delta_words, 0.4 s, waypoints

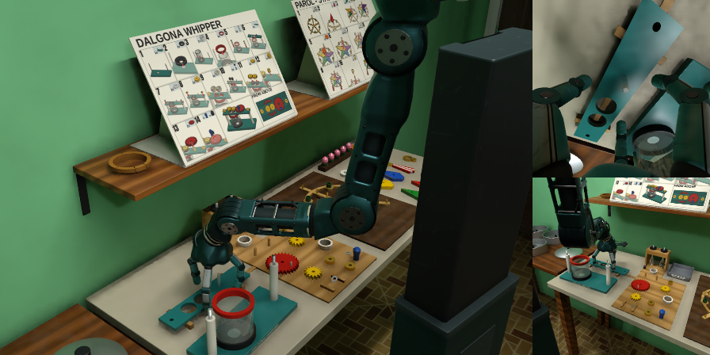R -125 861 1095, 0 100 0, 78 0 -63, 100, tips 0 -57 153, 50 29 153, -51 30 153. Base. Camera 1698, 0 45 89, 100 0 0

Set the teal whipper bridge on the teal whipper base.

R right 1 down 11 near 1 tipaway 0 open 4t500497500i501502500m499501500 B500500500
